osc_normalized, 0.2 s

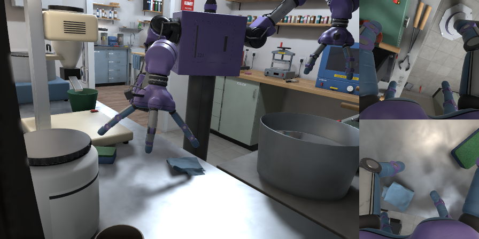R 636 -397 81, 18 -14 -97, -96 16 -21, 92, tips 0 -56 179, 146 0 158, 0 55 179, -146 0 157. L 444 405 299, 0 0 -100, 0 -100 0, 195, tips 0 110 179, 110 0 179, 0 -110 179, -110 0 179. Camera 1398 -534 414, -91 27 -31, 27 96 7

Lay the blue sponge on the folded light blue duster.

[-0.076, -0.207, -0.013, -0.048, 0.030, -0.034, 0.06, 0.000, 0.000, 0.000, 0.000, 0.000, 0.000, 0.000, 0.000, 0.000, 0.000, 0.000, 0.000, 0.000, 0.000, 0.000, 0.000, 0.000, 0.000, -1.00, 0.000, 0.000, 0.000, 0.000, 0.000, 0.000, 0.000, 0.000, 0.000, 0.000, 0.000, 0.000]
